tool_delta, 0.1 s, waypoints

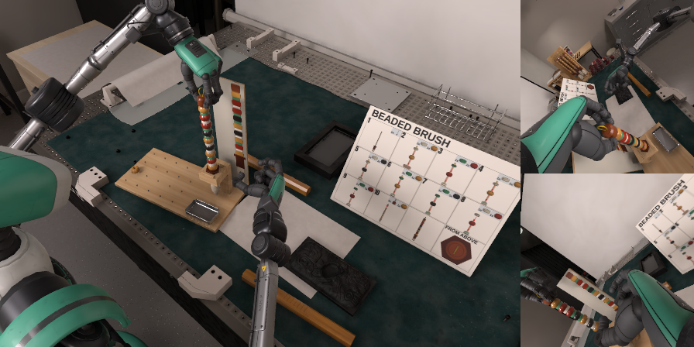R -32 631 632, -66 0 75, 75 0 66, 28, tips 16 17 107, 16 77 108, 6 44 74, -10 40 66, -22 39 60. L -139 531 757, 0 100 0, -81 0 58, 19, tips 15 -29 125, 24 -64 125, 5 -62 125, -10 -43 56, -22 -42 51. Base. Camera 1706, 0 72 70, 100 1 0

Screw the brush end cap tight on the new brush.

R500500501500500501500t500500500i500500500m500500499r500500500l500500500 L500500500500500499504t500502500i500497500m500498500r500500500l501500500 B500500500
